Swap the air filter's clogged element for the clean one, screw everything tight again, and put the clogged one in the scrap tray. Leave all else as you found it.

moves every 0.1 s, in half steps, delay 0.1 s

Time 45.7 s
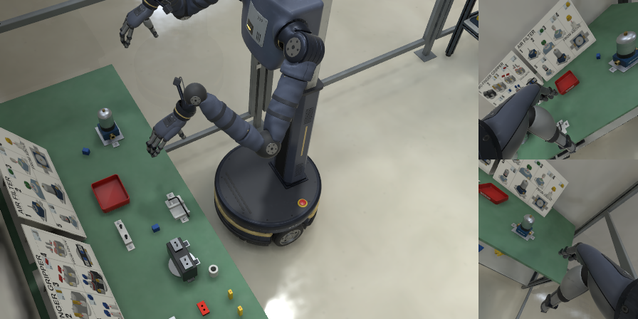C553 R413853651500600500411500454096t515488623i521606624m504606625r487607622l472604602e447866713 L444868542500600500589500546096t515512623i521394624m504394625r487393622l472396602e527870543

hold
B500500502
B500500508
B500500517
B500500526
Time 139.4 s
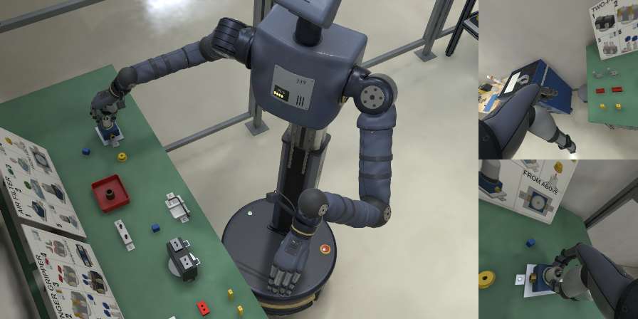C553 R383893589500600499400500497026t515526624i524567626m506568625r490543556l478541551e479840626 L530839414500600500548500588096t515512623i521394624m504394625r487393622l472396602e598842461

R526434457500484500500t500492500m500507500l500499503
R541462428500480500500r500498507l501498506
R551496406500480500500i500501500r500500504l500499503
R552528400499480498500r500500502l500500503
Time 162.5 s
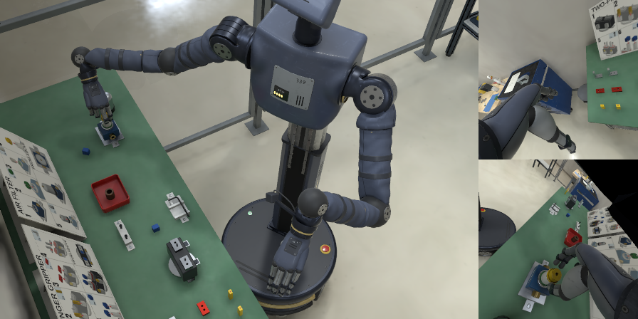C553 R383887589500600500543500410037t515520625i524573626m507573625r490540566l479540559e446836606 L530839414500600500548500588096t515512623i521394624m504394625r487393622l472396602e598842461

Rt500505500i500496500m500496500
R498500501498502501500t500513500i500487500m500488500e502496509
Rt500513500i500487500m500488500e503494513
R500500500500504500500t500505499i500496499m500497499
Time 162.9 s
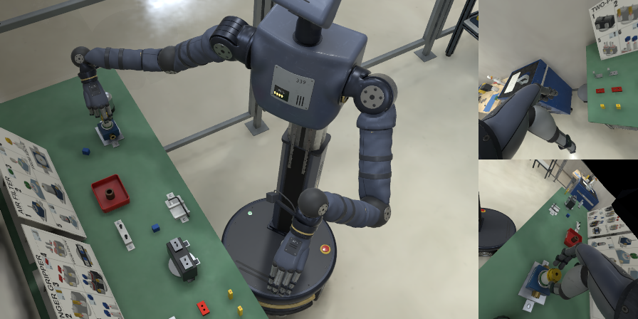C553 R383887589500600499543499410027t515525625i524568626m507568626r490540566l479540559e446836607 L530839414500600500548500588096t515512623i521394624m504394625r487393622l472396602e598842461

R502500499500510500500t501509496i499498498m499497497r500500499l500500499
R500500500500522500500t502521492i498493496m499492495r500500497l500500497
R500500500500554500500t503531487i498488495m499487494
R502498499500588500500i498488496r500500497l501500498
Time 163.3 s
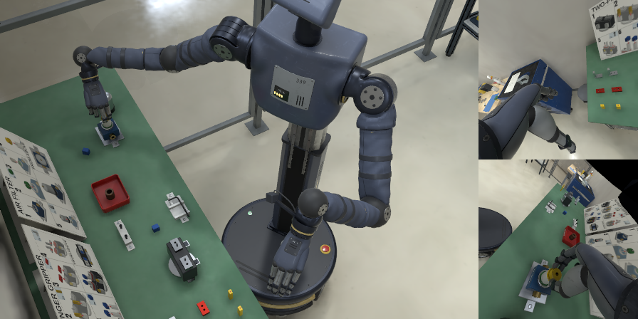C553 R383888589500600500529500404019t515530624i524563625m506564624r490540564l479540557e451839608 L530839414500600500548500588096t515512623i521394624m504394625r487393622l472396602e598842461

R503498497500604500500t503528489i498487496m500487495r500500497l501501498
R500498497500606500500l501501498
R500498497500608500500r500500497l500500498
R500498497501608502500l500500498
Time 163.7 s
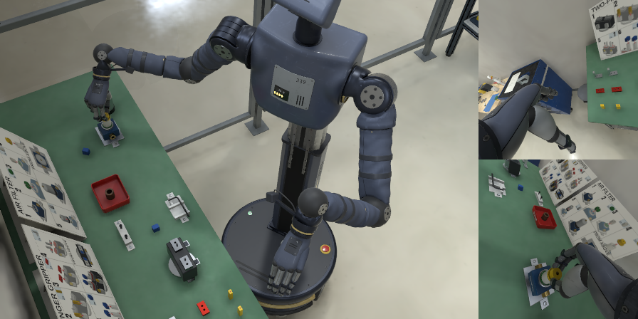C553 R383888589500600499463500407018t514530624i524563625m507564624r491540561l479540555e465849605 L530839414500600500548500588096t515512623i521394624m504394625r487393622l472396602e598842461

R500498500501606502500r499500497l500500498e564546424
R500498500500606500500
R500500500502606499500r500501498l500501498
R500500500502606499500e515520379
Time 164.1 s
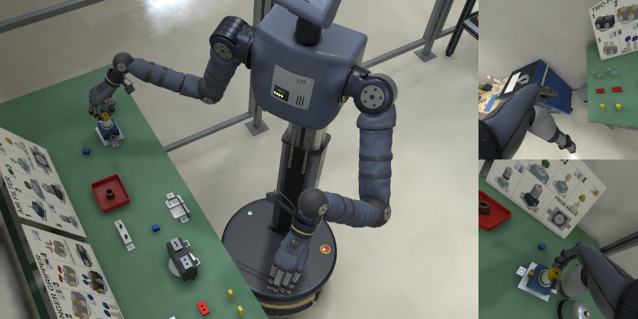C553 R383888589500600499404500473018t514531624i524563625m507565625r490540558l479541552e481861584 L530839414500600500548500588096t515512623i521394624m504394625r487393622l472396602e598842461

R500500500503606500500
R500500500502606499500r499501499l500501499
R500500500502606499500
R501500502502606499500
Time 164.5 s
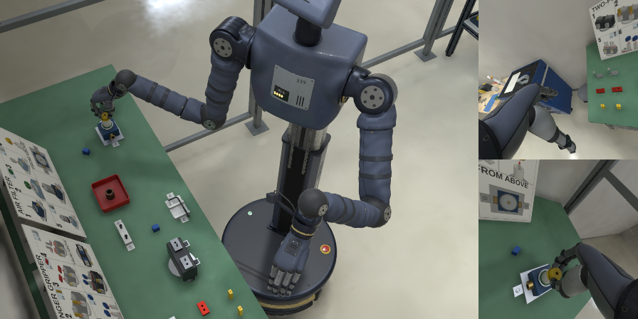C553 R383888589499600499414500551018t515531624i524563625m507565625r490542556l478542551e478860556 L530839414500600500548500588096t515512623i521394624m504394625r487393622l472396602e598842461

R501500502502606496500t505528489r500502500e439460410
R501500502502608496500
R501500502502608499500
R503500503502606499500
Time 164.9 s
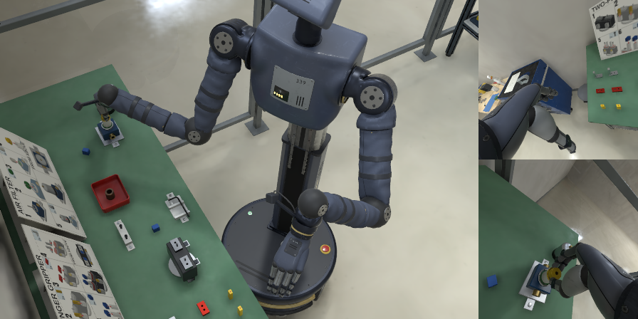C553 R383888589500600499468501595018t516531624i524563625m507564625r490543556l478542551e467853542 L530839414500600500548500588096t515512623i521394624m504394625r487393622l472396602e598842461

R503500503500606497500
R503500503499606498500
R503500503500606500500t501528488
R503500503500606500500e407422533
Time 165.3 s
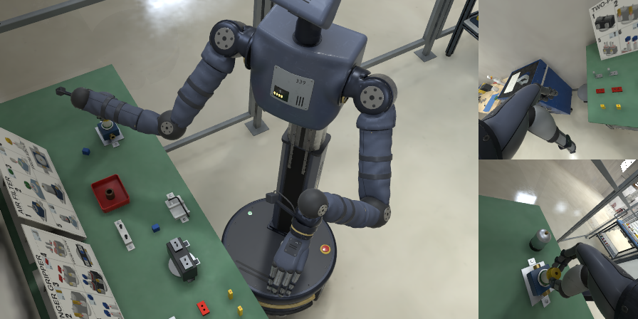C553 R383888589500600500547500588018t517530624i524563625m507564624r490543556l478542551e447840539 L530839414500600500548500588096t515512623i521394624m504394625r487393622l472396602e598842461

R503500503499606498500e409414541
R504500502497606500500e419416553
R504500502498606501500e436428563
R503500500500600500500e455446565
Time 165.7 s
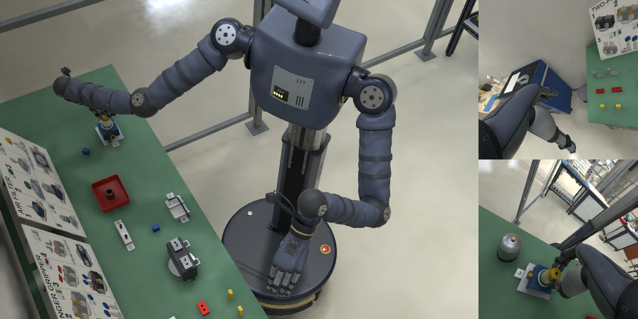C553 R383888589500600500599500517018t516530624i524562625m507563624r490543556l478542551e425818552 L530839414500600500548500588096t515512623i521394624m504394625r487393622l472396602e598842461

R504500499499562498500
R504500499498522501500
hold
hold
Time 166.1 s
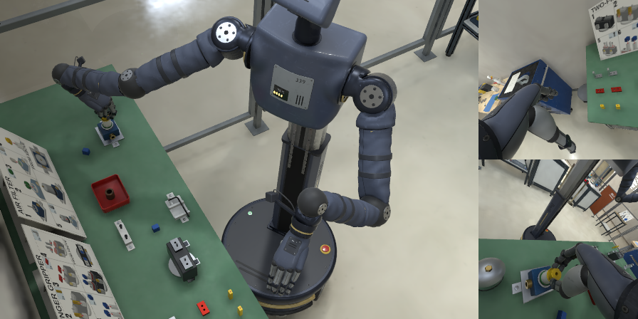C553 R383888589501600500598499479018t515529624i524562625m507563624r490543556l478542551e422815557 L530839414500600500548500588096t515512623i521394624m504394625r487393622l472396602e598842461

R503498497500500500500
hold
hold
hold
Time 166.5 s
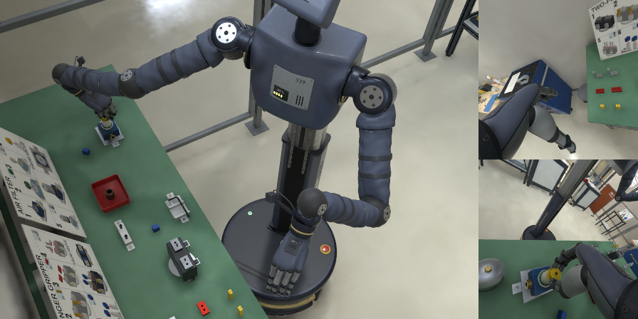C553 R383888589501600500598499479018t515529624i524562625m507563624r490543556l478542551e422815557 L530839414500600500548500588096t515512623i521394624m504394625r487393622l472396602e598842461

Rt503526491i498490497m499490496
R503500500498496501500t501511497i499496499m499496498
R503500500498494501500t500499500i500501500m500501500
R503500500498484501500t500498500i500502500m501502500
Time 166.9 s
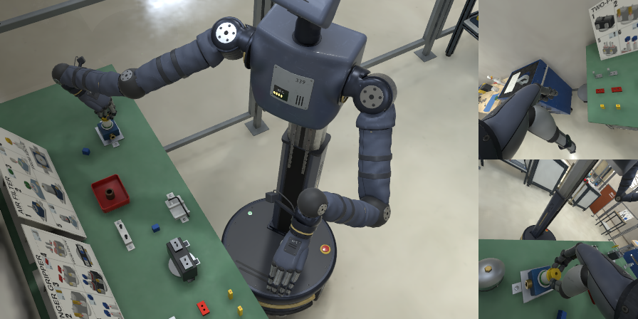C553 R383888589501600500598499480018t515529624i524562625m506563624r490543556l478542551e422815557 L530839414500600500548500588096t515512623i521394624m504394625r487393622l472396602e598842461

R502500499500448503500t500498500i500503500m501503500
R502500499500412503500t499497500i500504500m500504500
R502500499501396502500t499494499i500507500m500507500r500498503l500498503e546538416
R500500500501392502500t500494500m500506501r500499503
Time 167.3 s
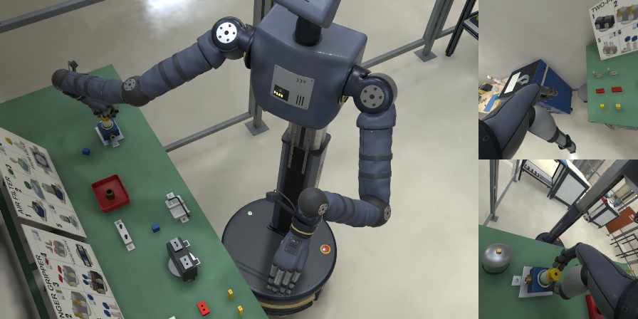C553 R383887589500600499599500517026t515525624i524566625m507567624r490543556l478542551e426819549 L530839414500600500548500588096t515512623i521394624m504394625r487393622l472396602e598842461

R500500500501390502500t500497500i500505500r500498506l501498506
R500500503501390502500l500500504
R500498503501390502500m499501500r500500503l500500502e586546437
R498498501501392502500r500500502l500500502
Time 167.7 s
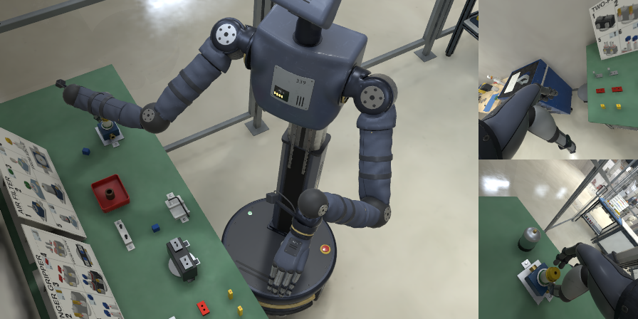C553 R383888589500600499547501588037t515520624i524573625m507572625r490541563l478540557e446831529 L530839414500600500548500588096t515512623i521394624m504394625r487393622l472396602e598842461

R500498500501392502500r500500502
R501500502503390503500r500500502
R500498503503390503500r500500502l501500501
R501498504503392503500r500499501e563556528
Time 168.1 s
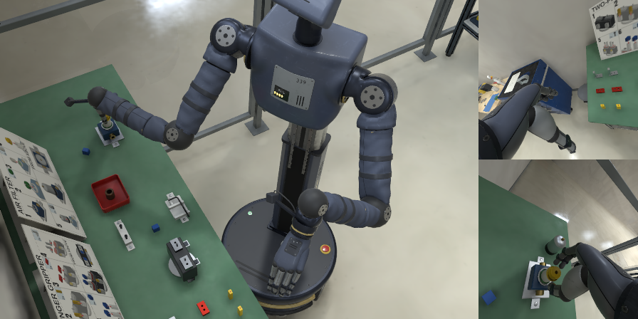C553 R383888588501600498477502597037t515520624i524573625m506573625r490541565l478540558e459838524 L530839414500600500548500588096t515512623i521394624m504394625r487393622l472396602e598842461

R500498506503392503500r500499501
R498498504501390504500l500499501
R498496501500390503500
R498496501500390503500
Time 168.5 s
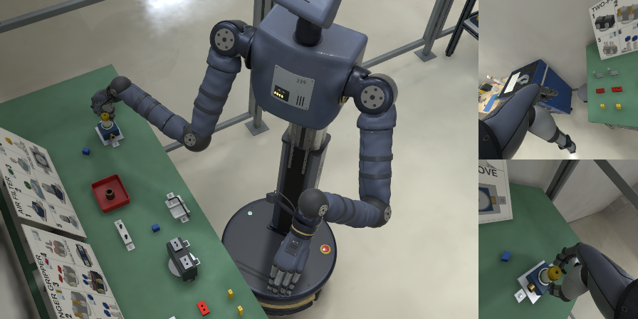C553 R383888589501600500413501550037t515520624i524573625m506573625r490540566l479539559e470851535 L530839414500600500548500588096t515512623i521394624m504394625r487393622l472396602e598842461

R497496503498390504500
R500496503497390503500
R498496501498390501500e472504621
R498496501498392501500
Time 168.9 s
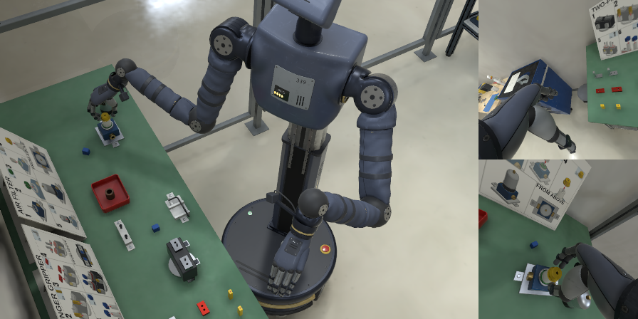C553 R383888589501600500405501470037t515520624i524573625m506573625r490540566l479539560e472859563 L530839414500600500548500588096t515512623i521394624m504394625r487393622l472396602e598842461

R498496501497392503500
R500496500497390503500e445462592
R500496500497390503500
R497496500498390501500e439438597
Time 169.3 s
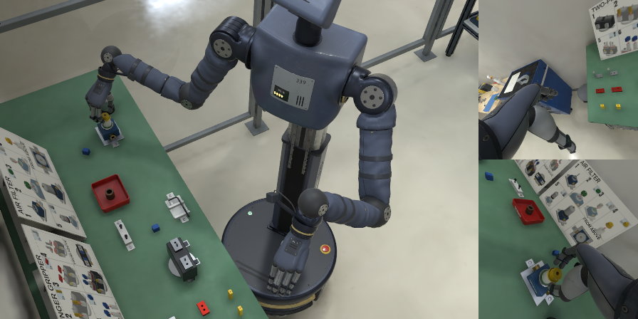C553 R383888589501600501457501410037t515520624i524573625m506573625r490540566l479539560e461854585 L530839414500600500548500588096t515512623i521394624m504394625r487393622l472396602e598842461

R497498500498392501500e439420607
R501498502497400500500e438412587
R503498503497438500500
hold
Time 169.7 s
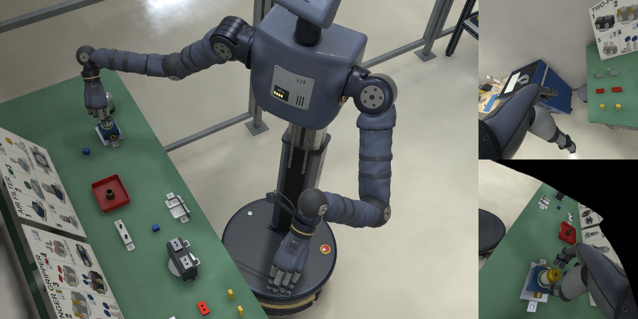C553 R383887589500600500535500406037t515520624i524573625m506573625r490540566l479539560e448838605 L530839414500600500548500588096t515512623i521394624m504394625r487393622l472396602e598842461

hold
hold
R500500500
hold
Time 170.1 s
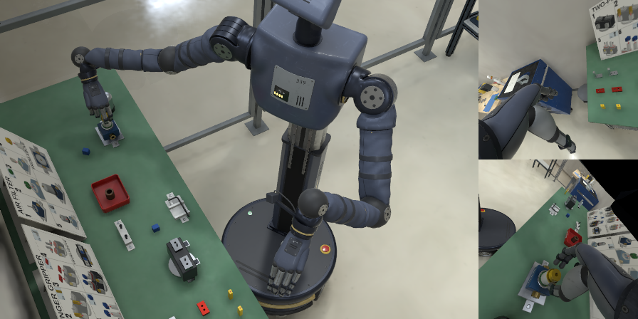C553 R383887589500600500543500410037t515520624i524573625m506573625r490540566l479539560e446836606 L530839414500600500548500588096t515512623i521394624m504394625r487393622l472396602e598842461

Rt500508500i500493500m500492500e501494507
Rt500511500i500489500m500488500
Rt500511500i500489500m500488500e501494510
R500500500500502500500t500504500i500491500m500495499
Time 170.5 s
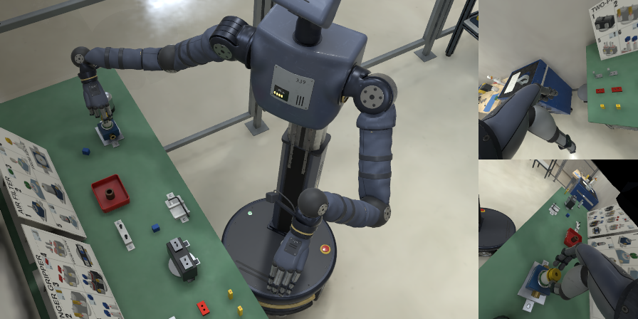C553 R383887589500600499543499410022t515527624i524564625m506564626r490540566l479539560e446835608 L530839414500600500548500588096t515512623i521394624m504394625r487393622l472396602e598842461

R500500500500506500500t500501500i499500500m500498499e506498510
R500500500500514500500t501512497i499496499m500493497r500500499l500500499
R500502503500538500500t503524492i498491496m500488495r500500497l501500497
R500502500500574500500t504532487i498486494m499484492
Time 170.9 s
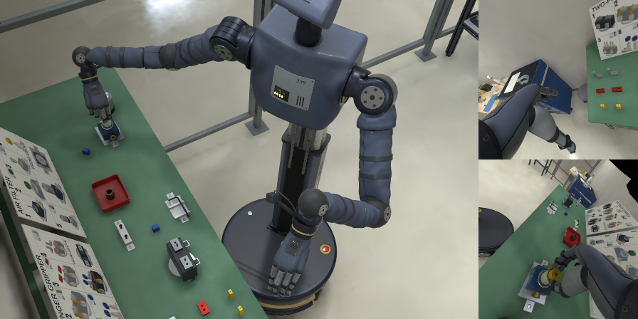C553 R383887589500600500538500408020t515527625i524562625m506563626r490540566l479539559e447835609 L530839414500600500548500588096t515512623i521394624m504394625r487393622l472396602e598842461

R500500500500598500500t504530488r500500497l501501497
R501500502500606500500t504530488i497485495m499483493r500500497l501501497
R500500500500606500500r500500497e588562464
R500500500500606500500t503529488r500500497l500500498
